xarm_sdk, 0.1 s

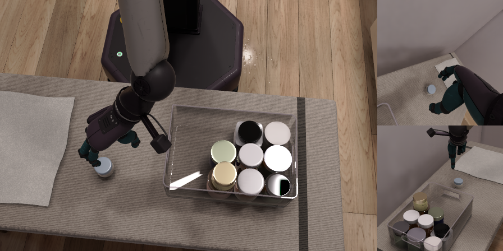R 572 -42 656, 0 0 -100, 48 -88 0, 72, tips 15 3 124, 24 90 126, 7 91 125, -10 40 66, -21 39 60. Camera 822 147 1432, -38 -5 -92, -10 100 -1
arm.set_servo_cartesian([571.9, -42.1, 655.7, -179.9, 0.2, 28.6])
arm.set_gripper_position(641)
arm.move_thumb(15.1, 3.0, 124.2)
arm.move_index(24.0, 90.4, 125.6)
arm.move_middle(6.6, 90.5, 125.2)
arm.move_ring(-9.7, 40.4, 66.2)
arm.move_little(-21.4, 39.0, 59.5)

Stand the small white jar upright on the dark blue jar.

arm.set_servo_cartesian([568.6, -84.5, 637.7, -180.1, 0.2, 29.3])
arm.set_gripper_position(642)
arm.move_thumb(15.0, 2.8, 124.2)
arm.move_index(24.0, 90.9, 125.5)
arm.move_middle(6.6, 91.1, 125.1)
arm.move_ring(-9.7, 40.4, 66.4)
arm.move_little(-21.3, 39.0, 58.9)
